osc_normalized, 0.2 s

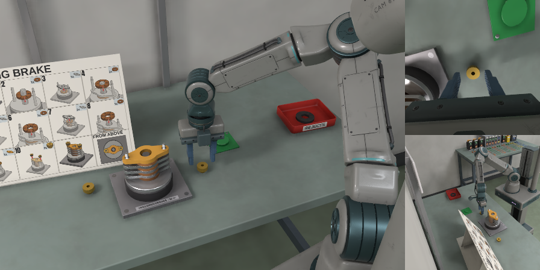R 527 76 894, 0 0 -100, -33 -94 0, 48. Camera -237 526 1657, 68 -40 -61, -52 -86 -1

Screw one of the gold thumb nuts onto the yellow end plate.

[-0.014, 0.005, -0.088, 0.000, 0.000, 0.000, 0.13]
